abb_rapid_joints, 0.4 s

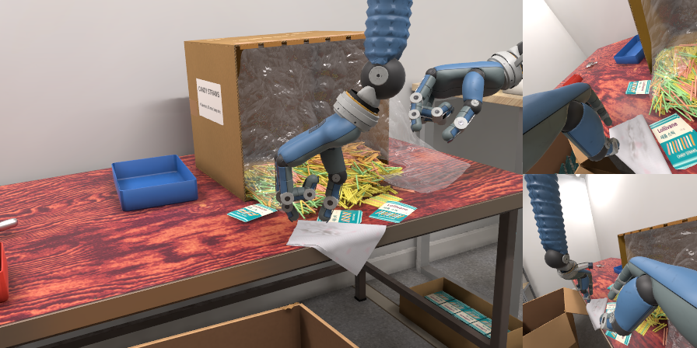R joints 80 45 67 112 7 -4 -71, 511 40 205, -30 67 -68, 76 60 26, 24, tips 27 40 198, 28 110 200, 11 70 120, -19 65 106. L joints 116 -15 -3 123 53 34 20, 527 353 68, 1 1 -100, -54 -84 -2, 21, tips 26 -42 198, 28 -108 200, 11 -70 120, -19 -65 107. Torso joints 341. Camera -400 870 473, 87 -39 -29, -42 -90 -6
T_ROB_R: MoveAbsJ [80.3,45.4,67.0,112.2,7.5,-4.0,-70.6], vmax, fine, tool0;
T_ROB_R: g_MoveTo 24.3;
T_ROB_R: Set_thumb [26.9,39.5,197.7];
T_ROB_R: Set_index [27.6,109.7,200.1];
T_ROB_R: Set_middle [10.9,69.9,120.0];
T_ROB_R: Set_ring [-18.5,65.0,106.2];
T_ROB_L: MoveAbsJ [116.1,-15.0,-3.0,123.1,53.2,33.7,19.7], vmax, fine, tool0;
T_ROB_L: g_MoveTo 20.7;
T_ROB_L: Set_thumb [26.4,-42.3,197.6];
T_ROB_L: Set_index [27.9,-107.8,199.7];
T_ROB_L: Set_middle [10.8,-70.0,119.7];
T_ROB_L: Set_ring [-18.6,-64.6,106.7];
Set_torso [341.5];

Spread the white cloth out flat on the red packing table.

T_ROB_R: MoveAbsJ [80.3,45.4,67.0,112.2,7.5,-3.9,-70.6], vmax, fine, tool0;
T_ROB_R: g_MoveTo 24.8;
T_ROB_R: Set_thumb [26.8,39.5,197.7];
T_ROB_R: Set_index [27.2,110.2,200.1];
T_ROB_R: Set_middle [10.9,69.8,120.0];
T_ROB_R: Set_ring [-18.5,65.0,106.3];
T_ROB_L: MoveAbsJ [114.4,-13.4,-2.5,122.1,53.0,35.4,18.9], vmax, fine, tool0;
T_ROB_L: g_MoveTo 21.1;
T_ROB_L: Set_thumb [26.2,-41.9,197.7];
T_ROB_L: Set_index [27.1,-108.4,199.5];
T_ROB_L: Set_middle [10.7,-69.7,119.3];
T_ROB_L: Set_ring [-18.6,-64.6,106.2];
